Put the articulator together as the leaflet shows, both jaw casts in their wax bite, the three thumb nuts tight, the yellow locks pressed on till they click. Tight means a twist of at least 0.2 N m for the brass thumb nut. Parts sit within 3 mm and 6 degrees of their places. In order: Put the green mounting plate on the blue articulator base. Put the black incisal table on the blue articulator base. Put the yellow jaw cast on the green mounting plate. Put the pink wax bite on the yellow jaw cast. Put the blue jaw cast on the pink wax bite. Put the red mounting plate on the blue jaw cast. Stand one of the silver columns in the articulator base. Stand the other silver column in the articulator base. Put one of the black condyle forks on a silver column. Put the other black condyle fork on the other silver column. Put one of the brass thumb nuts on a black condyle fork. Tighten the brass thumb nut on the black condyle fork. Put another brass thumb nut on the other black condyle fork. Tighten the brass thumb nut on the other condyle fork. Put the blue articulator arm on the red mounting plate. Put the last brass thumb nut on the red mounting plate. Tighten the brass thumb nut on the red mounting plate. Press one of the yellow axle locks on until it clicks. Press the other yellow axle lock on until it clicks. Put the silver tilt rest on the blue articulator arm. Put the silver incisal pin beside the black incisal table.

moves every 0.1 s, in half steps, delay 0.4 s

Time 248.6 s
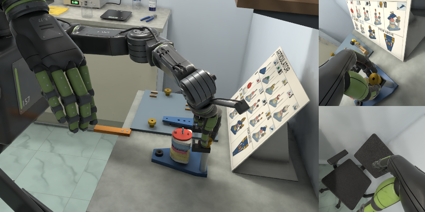C530 R466567363500600500573500431096t515488623i521606624m504606625r487607622l472604602e402555332 L540632436500600498455498411022t515472624i523435625m507436625r490460564l479461557e492582482

L500496504498566499500
L502498505498590499500r500499497l500499498
L503498504499600497500e513486595
L501498503499602497500
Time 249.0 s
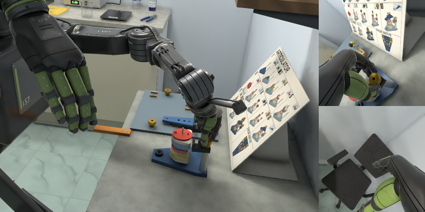C530 R466567362500600500573500431096t515488623i521606624m504606625r487607622l472604602e402555332 L540631437499600499442498418021t515471624i523435625m507436625r490460560l479460554e493581486

L501498503498602499500r499499499l500499499
L501498503498602499500e499508586
L501498503499602497500
L501498503497600496500t499486496r500499499
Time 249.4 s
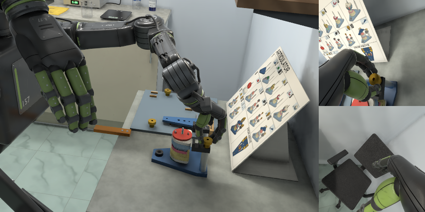C530 R466567363500600500573500431096t515488623i521606624m504606625r487607622l472604602e402555332 L540631437499600499405499468021t516472624i523435625m507436625r490459557l479459552e496579501

L501498503497592496500e495514544
L500498500497586496500
L500498500498584499500
L500498500498582499500t497487496r500499499
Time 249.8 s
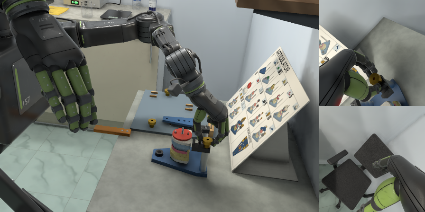C530 R466567363500600500573500431096t515488623i521606624m504606625r487607622l472604602e402555332 L540631437499600499410499543021t517472624i523435625m507436625r490459557l478459551e496580520

L498496499496582498500t496491498i500504499m500503499
Re501500498 L497496501496588498500t496490497i500505498e510552451
L497498501497592496500t496487497i500506498m500505498
L496498500499576497500i499507498
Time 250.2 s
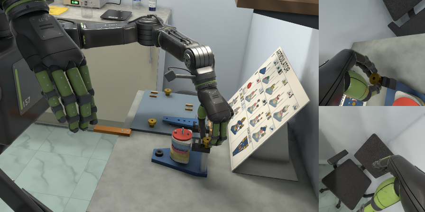C530 R466567363500600500573500431096t515488623i521606624m504606625r487607622l472604602e402556332 L540631437499600499454500589021t517471624i523434625m507436625r490458556l478459551e496585526

L494496499499556497500t498491498i499505499m500504499
L493496501498534499500t499497499i500502500m500501500
L495496502500516500500t500501499i500498500m500499500
L497498501503502499500t500502500i500496500m500497500
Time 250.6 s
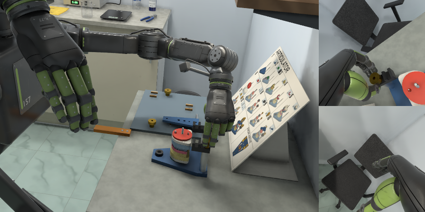C530 R466567363500600500573500431096t515488623i521606624m504606625r487607622l472604602e402556332 L541632437500600498516502599021t516471624i524434625m506436625r490457556l478459551e497595517

L499498502501492498500t500502500i500496500m500497500
L500498504500476500500i500499500
L500498504502460501500
L498500504502442501500m500498500r500500501l500500501e498496556
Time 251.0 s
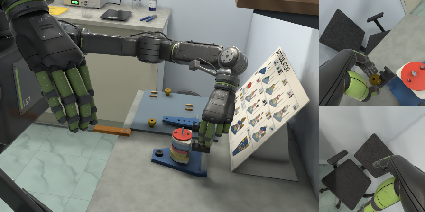C530 R466567363500600500573500431096t515488623i521606624m504606625r487607622l472604602e402556332 L540631437499600497537503593024t516474624i524434625m506435626r490457556l478459551e498594508

L498500504500428500500t499500500r500502504l500500503
L498498504500424500500r500501503l500501503
L499498502499426502500i500499500r500502506l501502505
L499496502497436501500t499501500r500501505l500501503
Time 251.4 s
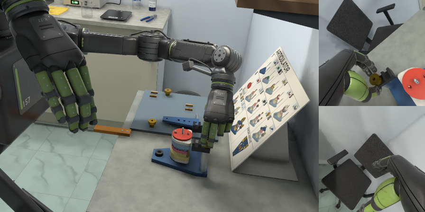C530 R466567363500600500573500431096t515488623i521606624m504606625r487607622l472604602e402556332 L540631437500600499515501599028t516475624i524431625m506433626r490457556l478459551e498595513

L497498501499450502500r500500504l500500503
L499498502500470500500r500500502l500500502e500480500
L499498502500486500500r500500502
L498496504500494500500
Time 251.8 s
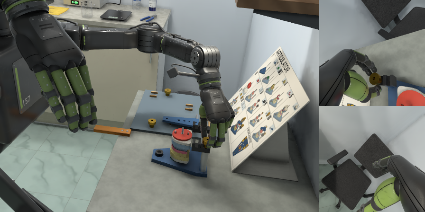C530 R466567363500600500573500431096t515488623i521606624m504606625r487607622l472604602e401555332 L540631437500600498460501592029t515475624i524431625m506431626r490459562l478460556e496592525

Ll501500501
Lr500500501
hold
Ll500501501
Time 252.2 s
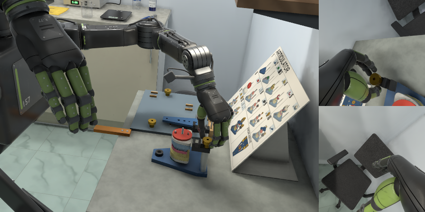C530 R466567363500600500573500431096t515488623i521606624m504606625r487607622l472604602e402556332 L540631437500600498443501582030t515476624i524431625m506431626r490460565l478460558e496588527

hold
L497498501
hold
hold
L497498501
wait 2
L497498501t500490500i500510500m500506499
hold
Lt501500500i500505500m500506500
Lt501497499m500501500
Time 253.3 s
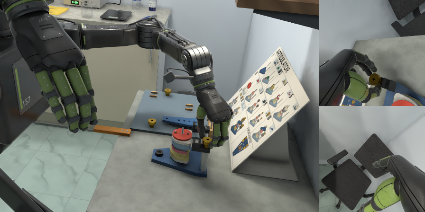C530 R466567363500600500573500431096t515488623i521606624m504606625r487607622l472604602e402556332 L540631437500600498442501582030t515476624i524431625m506431626r490460566l479461560e496588527

Lt502483495i498508497m500506497r500500498l500499498
L496498503500502500500t503469489i498514495m499512494r500500497l501500497
L496498503500514500500t505461483i497518493m499516492r500500497l501500497
L497496501498526499500t505463484r500500497l501499497
L498496499498532499500i497519493r500500497l501500497
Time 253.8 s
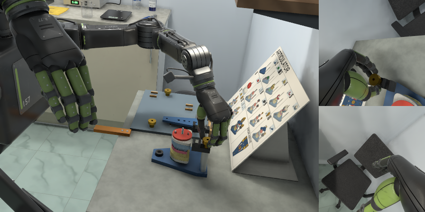C530 R466567363500600500573500431096t515488623i521606624m504606625r487607622l472604602e402556332 L540631436500600498442501582023t515474625i524436626m506436626r490460566l479461560e496588526

L498496499499534502500t503464484r500500497l500500498
L496496500500534500500m500514494r500500497l500500498
L496496500500534500500
L496496498500534500500t499466485r500499497l500499498
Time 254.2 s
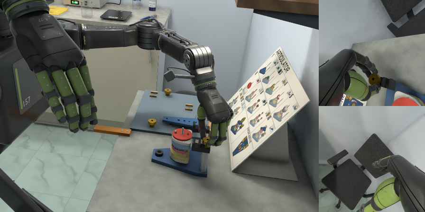C530 R466567363500600500573500431096t515488623i521606624m504606625r487607622l472604602e402556332 L540631437500600498451501587019t516471624i524437625m506437625r490460563l479461556e496589527

L496496498498534499500
L494496499498534499500t497467486i496518493m500512494
L494496499500536500500t496468487m500511495r499499499l500499499
L494496499500536500500t495468487i497517494
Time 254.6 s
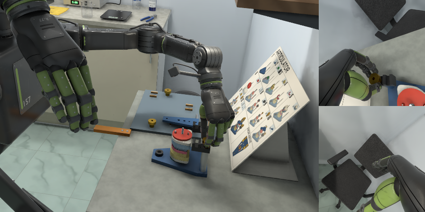C530 R466567363500600500573500431096t515488623i521606624m504606625r487607622l472604602e402556332 L540631437499600499474501597018t519470624i525437626m506438625r490460559l479460553e496592524

L492496498500532500500r500499499l500499499
L492496498499520502500t494468487r500498499
hold
L494496499
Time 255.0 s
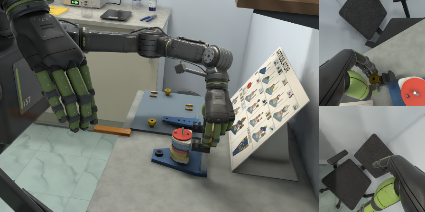C530 R466567363500600500573500431096t515488623i521606624m504606625r487607622l472604602e402556332 L540632437499600498499502600018t520471624i524437626m506438624r490459557l479459552e497594519

Lt493469487e499494497
hold
Lt492469487m500510495
hold
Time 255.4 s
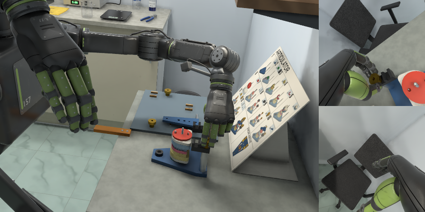C530 R466567363500600500573500431096t515488623i521606624m504606625r487607622l472604602e402556332 L540632436498600498514502599018t519471624i524437626m506438624r490457556l478458551e497595515

L496496500500500500500
L496496500500492500500t491469487
L496496500500490500500t495483494i499509497m501506497
L496496500500494500500t500498500i500501500m500501500
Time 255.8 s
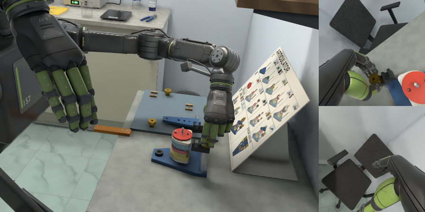C530 R466567363500600500573500431096t515488623i521606624m504606625r487607622l472604602e401555332 L540632436498600498514502599018t519471624i524437626m505438624r490457556l478458551e497594515

Lt501502500i500498500m500499500
Lt500503500i499496500m500496500
L497498501503500499500t499504500i499494500m500494500r500501502l500501501
L499498502501498498500t498503499m501494500r500502504l500502504
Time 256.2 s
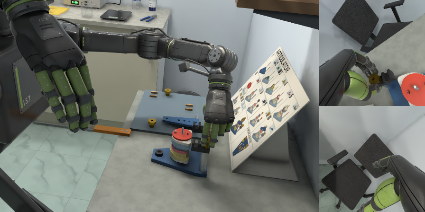C530 R466567363500600500573500431096t515488623i521606624m504606625r487607622l472604602e401555332 L540632436499600498508502600019t518471624i525437626m505437625r490457556l478458551e497594517

L498498504500480500500t497501500i500498500m501498501r500503505l501503504
L500500504502446501500r500501505l501501505
L500498504502422501500r500500504e493478548
L498496504500416500500t499499500r500499503l500500503
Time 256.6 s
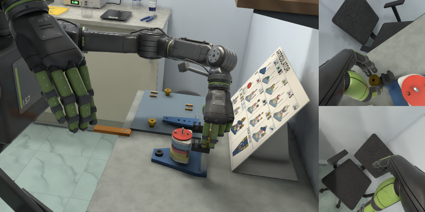C530 R466567363500600500573500431096t515488623i521606624m504606625r487607622l472604602e401555332 L540631436499600499508501600029t518476625i524432626m505432625r490457557l478459552e497594516

L496496503498428499500r500500502
L497498501497460501500r500500502l500500502
Lm500499500
L499500502500498500500r500501501
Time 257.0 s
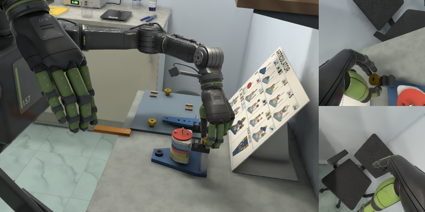C530 R466567363500600500573500431096t515488623i521606624m504606625r487607622l472604602e401555332 L540631436499600500465500594031t515477625i524431626m506431626r490459563l479461557e496592523

Lr500501501
hold
hold
Lt500497500i500504500m500503500
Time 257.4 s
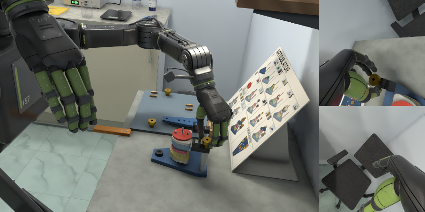C530 R466567363500600500573500431096t515488623i521606624m504606625r487607622l472604602e402555332 L540631436499600498442501582031t515476625i524431626m506431626r490459565l478461559e496588526

Lt500494500i500506500m500506500
Lt500494500i500506500m500506500
L498498504t500499500i500507500m500506500
Lt500496499i500503499m500503499e500494500
L498498504t502481494i498509497m500509496r500500498l501500498
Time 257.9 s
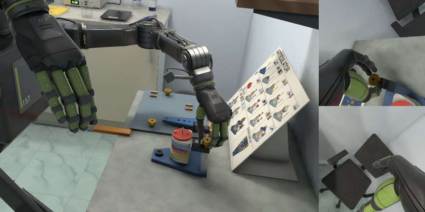C530 R466567363500600500573500431096t515488623i521606624m504606625r487607622l472604602e402555332 L540631436499600498442501582029t515475625i524432626m506431626r490460566l478461559e496588526

Lt503468488i497514494m499514493r500500497
L498498504500500500500t504463484i497518493m499517491r500500497l501500497
Lr500500497
L499496502i497519493m499518492r500500497l501500498
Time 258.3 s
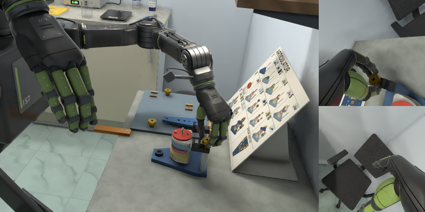C530 R466567363500600500573500431096t515488623i521606624m504606625r487607622l472604602e401555332 L540631436499600498442501582023t515474625i524437626m506436626r490460566l478461559e496588526

Lr500500497l500500498
Lr500500497l500500498
Lt504466485i497518493m501516492l500500498
L499496502500510500500t504467486r500499497l500499498
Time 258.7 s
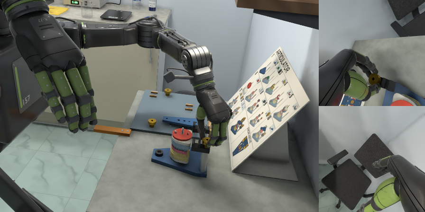C530 R466567363500600500573500431096t515488623i521606624m504606625r487607622l472604602e401555332 L540631436499600498442501582019t515471624i524437625m506436625r490460562l479461556e496587527

L499496502500526500500t504468487i497517494m500515493l500499498
L497496501500534500500t503469487
L496496503500536500500t501469488i496516494m499514494r499499499l500499499
L496496503500536500500t500470488m500513494
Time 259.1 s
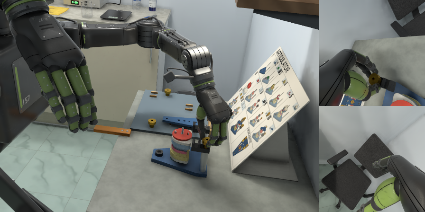C530 R466567363500600500573500431096t515488623i521606624m504606625r487607622l472604602e401555332 L540631436499600499443501582019t515471624i525437625m506437625r490460559l479460553e496587526

L496496500498536499500t498471488r500499499l500499499
L496496500497538501500
L494496499499538502500t495470488i498518494r500498499
L492496498500526500500t493469487i498519493
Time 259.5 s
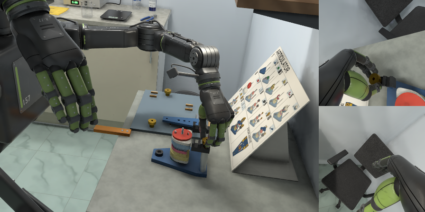C530 R466567363500600500573500431096t515488623i521606624m504606625r487607622l472604602e401555332 L540631436499600499465500594019t519470624i524436626m505438625r490459557l478459552e496590525

hold
L493496501500504500500t491469487
hold
Lt489470487
